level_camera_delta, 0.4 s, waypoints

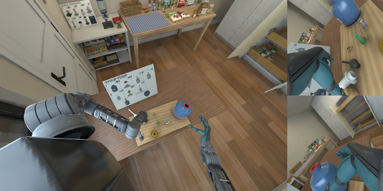R 364 685 133, -51 27 82, 85 0 53, 96, tips 15 -12 123, 21 106 124, 4 106 125, -13 107 122. L -26 744 172, -24 94 22, -68 0 -74, 71, tips 15 12 123, 15 -106 124, 6 -43 75, -10 -40 66. Base. Camera 1669, 0 90 44, 100 0 0

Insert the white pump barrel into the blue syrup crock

R500500500t500500500i500500500 L503530496500500500474t500481502i500518502m500500500r500500500 B500500500
